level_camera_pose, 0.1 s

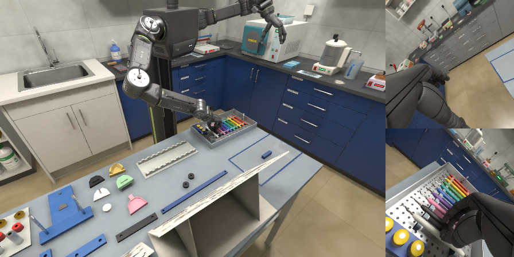R 111 611 819, 6 100 4, 83 -7 55, 12, tips 12 28 104, 20 52 106, 5 53 105, -8 34 55, -18 33 50. L 392 207 1011, 0 100 0, -80 0 60, 81, tips 13 10 103, 18 -89 104, 3 -90 105, -11 -90 102, -24 -88 86. Base. Camera 647, 0 60 80, 100 0 0
R528653455506600504583493555012t500500500i500500500m500500500r500500500l500500500 L598552503500600500420500560081t500500500i500500500m500500500r500500500l500500500 B500500500

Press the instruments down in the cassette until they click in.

R528652454508600505583490555013t501499501m500501500 L598552502500600500420500560081
